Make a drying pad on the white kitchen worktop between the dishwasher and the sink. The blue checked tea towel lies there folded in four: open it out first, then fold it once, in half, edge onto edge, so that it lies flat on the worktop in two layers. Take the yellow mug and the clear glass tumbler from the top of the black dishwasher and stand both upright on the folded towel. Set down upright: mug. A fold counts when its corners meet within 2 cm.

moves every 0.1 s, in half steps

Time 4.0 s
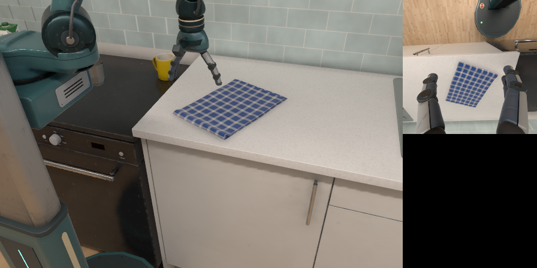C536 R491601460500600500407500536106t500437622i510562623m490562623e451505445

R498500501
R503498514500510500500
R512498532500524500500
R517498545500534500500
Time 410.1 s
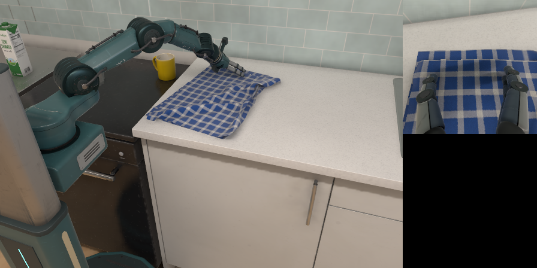C536 R519653578540570559585495448106t500437622i510563623m490563624e454591512

hold
hold
hold
R491486505498500501500t500504500i500495500m500497499
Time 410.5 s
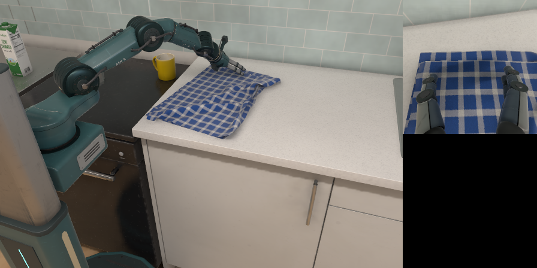C536 R519652578540570559586495448106t500437622i510563623m490562624e454590512

R482476513t500512500i500487500m500489499
R470478522496502501500t500512500i500488500m500489500
R462488530494502500500t500510500i500489500m500489500
R459494533494504500500t500507500i500489500m500489500
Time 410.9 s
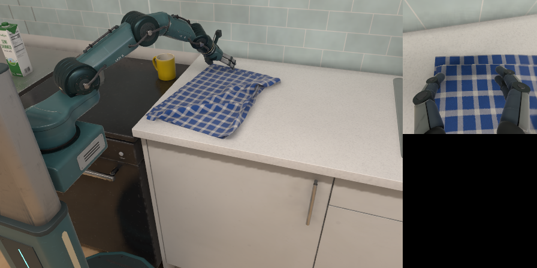C536 R513648584540572556585493448083t500450623i510548623m490548623e450587515

R459494533494504500500t500505500i500488500m500489500
R459492533494502500500t500505500i500496500m500490500
R460492530494502500500t500506500i500495500m500496500
R467494526494502500500t500507500m500497500
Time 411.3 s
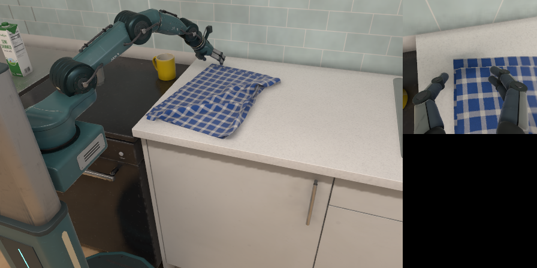C536 R504647591541575552584491447067t500457623i510539623m490539623e444588520

R473496519t500499500m500497500
R487498509498502501500t500510500i500489499m500488499
Rt500503500i500499500m500499500
Rt500501499i500499500m500501500
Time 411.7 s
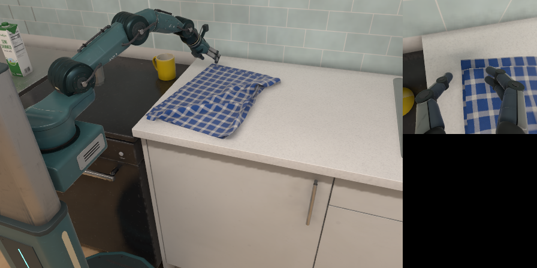C536 R502647593541576550584490446056t500463623i510534623m490533623e442589522

Rt500499499i500504500m500505500
hold
hold
hold
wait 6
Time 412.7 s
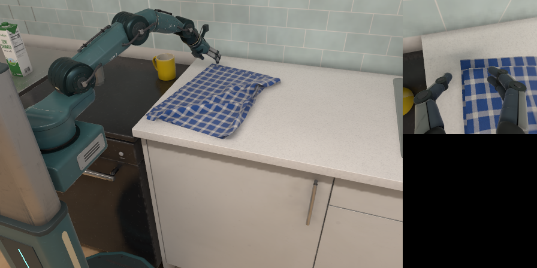C536 R502647593541576550584490446060t500462622i510536623m490537623e442589522

R499506492493496492500t500505500i500495500m500495500
R499514487483494485500
R498520490485496484500t500505500i500495500m500495500
R498520494490498491500t500503500
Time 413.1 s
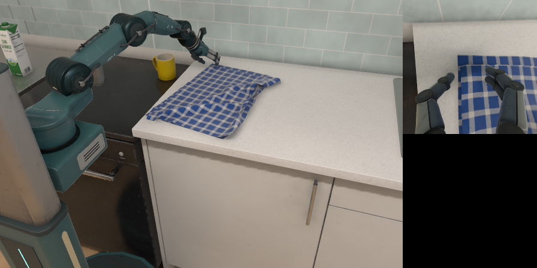C536 R502651592547576545584478450050t500467622i510532623m490532623e440590524

R500518496t500512498i500491499m500491499
R500516496499500498500t500504500i500497500m500497500
R499510496t500511498i500491499m500490499
Rt500496501i500503501m500502501
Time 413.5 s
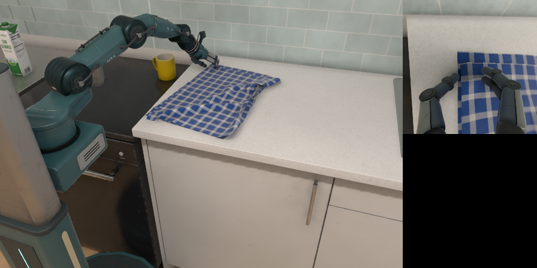C536 R501654592547576544584477450034t500476621i510525623m490525623e439592524

Rt500495501
R501498497
Ri500502500
hold
Rt500504500i500495500m500495500
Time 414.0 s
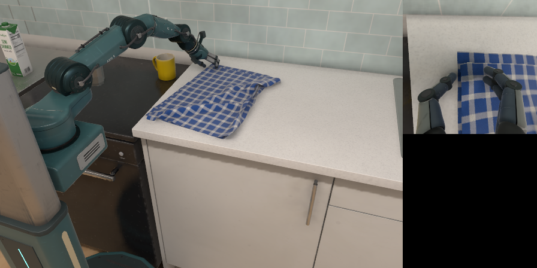C536 R502653592547576544584477450045t500470622i510530623m490529624e439593524

Rt500512500i500488500m500487500
Rt500512500i500488500
Rt500504499i500497499m500496499
Rt500513496i500489497m500489497
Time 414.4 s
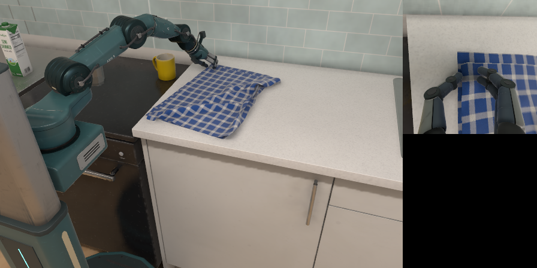C536 R502653592547576544584477450024t500480622i510520623m490518623e439593524

Rt500503499i500497499m500497499
Rt500511496i500490497m500490497
Rt500497502i500501501m500502501
Rt500501500i500499500m500499500
Rt500504499i500497499m500496499
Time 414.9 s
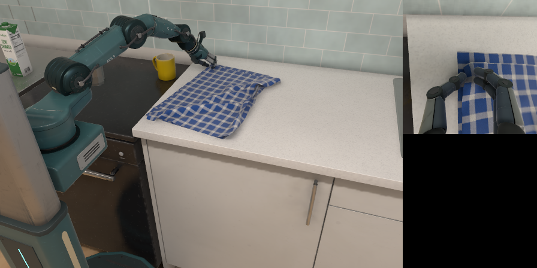C536 R502653592547576544584477450012t500486621i510514622m490513622e439593524

Ri500496499
Rt500503500i500498500m500497500
Rt500499501i500500501m500500501
Rt500492503i500505502m500507502
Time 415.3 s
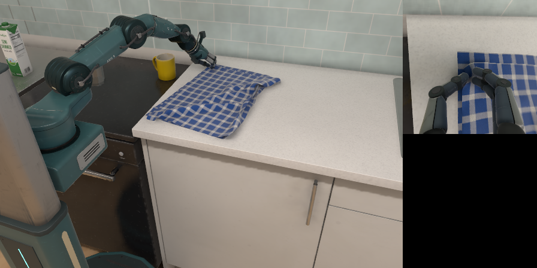C536 R502653592547576544584477450005t500490620i510511622m490509622e439593524

hold
hold
hold
hold
R501500497
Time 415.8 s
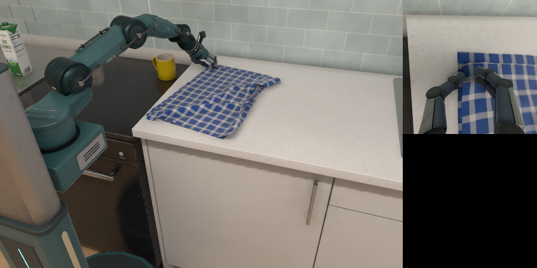C536 R502653592547576544584477450017t500484622i510515623m490515623e439593524

R501502497
R499502496
hold
hold
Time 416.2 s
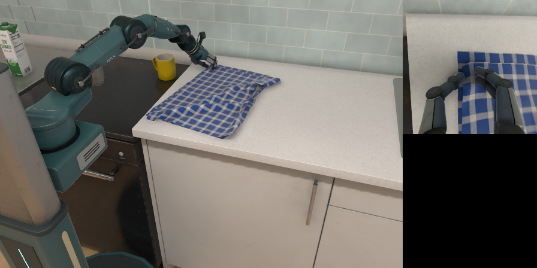C536 R501654592547576544584477450017t500484622i510515623m490515623e439593524

hold
Rt500505500i500496500m500496500
hold
Rt500505500i500495500m500495500
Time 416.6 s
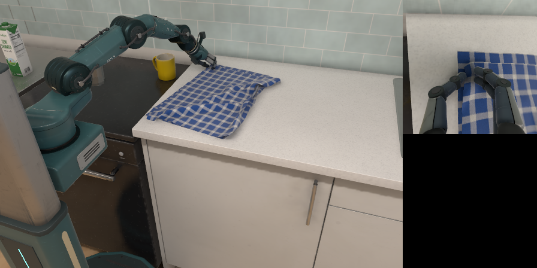C536 R501654592547576544584477450010t500487622i510512623m490512623e439593524

Rt500505500i500495500m500495500
Rt500505500i500495500m500495500
Rt500505500i500495500m500495500
Rt500505500i500495500m500495500
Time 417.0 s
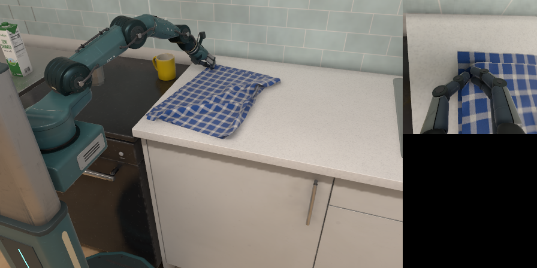C536 R501654592547576544584477450000t500493622i510507623m490507623e439593524

Rt500505500i500495500m500495500
Rt500505500i500495500m500495500
Rt500506500i500495500m500494500
R501500497i500495500m500493499
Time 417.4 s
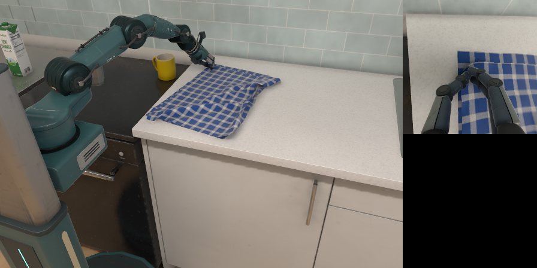C536 R501654592548576544584477450000t500495624i510503624m490506625e439593524

Rt500513493i500491495m500488494
Rt500524485i500482490m500479489
Rt500531477i500477485m500473483
Rt500529479
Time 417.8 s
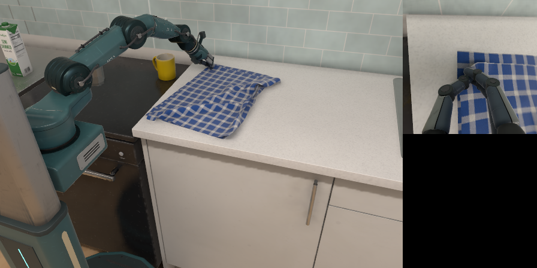C536 R501654592548576544584477450000t500505619i510493619m490505625e439593524

Rt500525481i500482489m500475485
Rt500519485i500489493m500473484
hold
hold
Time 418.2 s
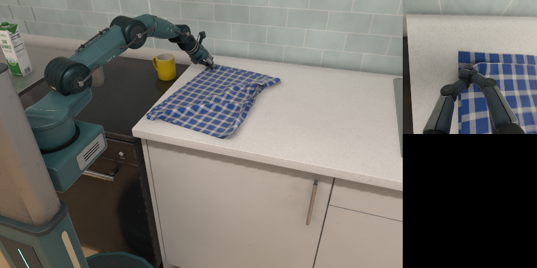C536 R501654592548576544584477450000t500505619i510489617m490506625e439593524

Rt500520484m500472483
R501498497
R501492497
R501486497m500471483
R501484497
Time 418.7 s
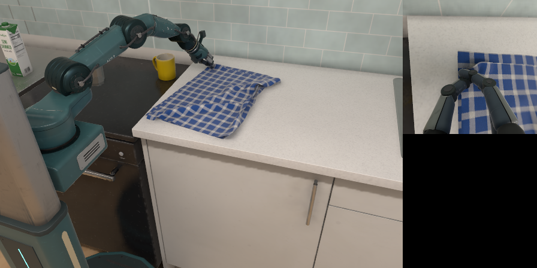C536 R502653592547576544584477450000t500506620i510489617m490507626e439592524

R500486496
hold
hold
hold
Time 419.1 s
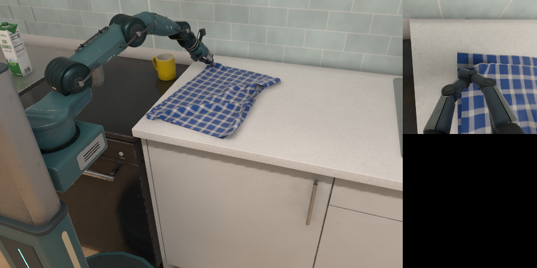C536 R502651592547576544584477450000t500506620i510489617m490507626e439591524

R498488501
R497478503
R497472503
R497472503502500499500
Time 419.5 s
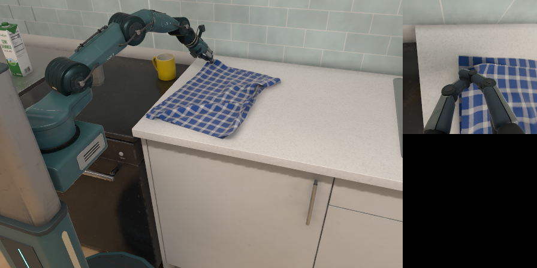C536 R501647593548576544584477450000t500506620i510489617m490507626e439590524

R498472507503498497500
R499474509505498496500
R501476508
R502478506505500496500
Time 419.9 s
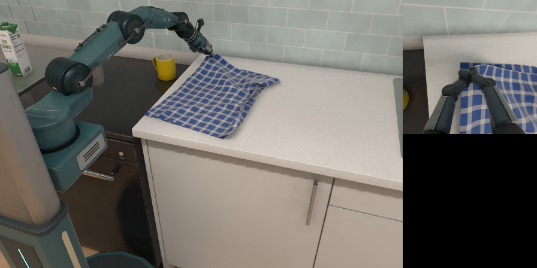C536 R501642595549574546584476450000t500506620i510489617m490507626e438589524

R501486502
hold
hold
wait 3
R502510499
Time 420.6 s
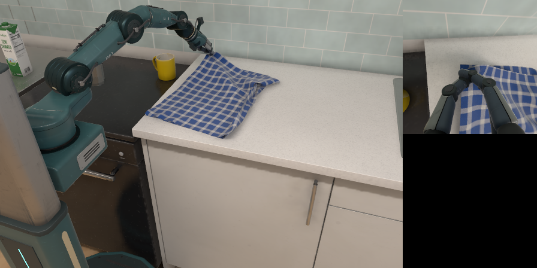C536 R501640595550573547583476450000t500506620i510488617m490507626e437588524

R503522503
R504526505
R504528505
R502526506
